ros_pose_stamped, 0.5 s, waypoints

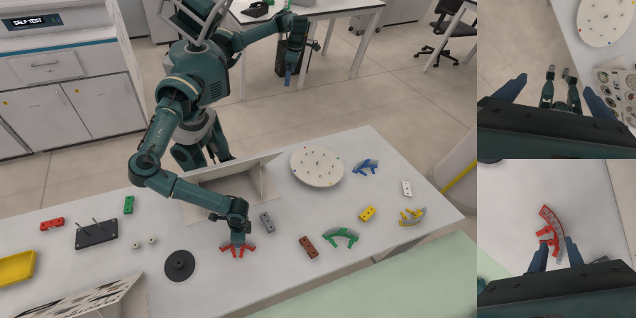R 386 -515 59, 0 -1 -100, -34 94 -1, 34. L 396 132 358, 0 0 -100, 0 -100 0, 110. Base. Camera 508 -865 937, -21 62 -76, 94 33 1
right_pose: {position: {x: 0.3861, y: -0.5150, z: 0.0594}, orientation: {x: 0.174, y: -0.985, z: 0.004, w: 0.001}}
right_gripper: {position: 0.0338}
left_pose: {position: {x: 0.3959, y: 0.1316, z: 0.3585}, orientation: {x: 1.000, y: 0.001, z: 0.000, w: 0.000}}
left_gripper: {position: 0.1100}
base: {forward: 0.0000, left: 0.0000, turn_left: 0.000}

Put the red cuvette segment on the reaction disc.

right_pose: {position: {x: 0.3865, y: -0.5147, z: 0.0545}, orientation: {x: 0.174, y: -0.985, z: 0.003, w: 0.000}}
right_gripper: {position: 0.0000}
left_pose: {position: {x: 0.3957, y: 0.1316, z: 0.3586}, orientation: {x: 1.000, y: 0.001, z: 0.000, w: 0.000}}
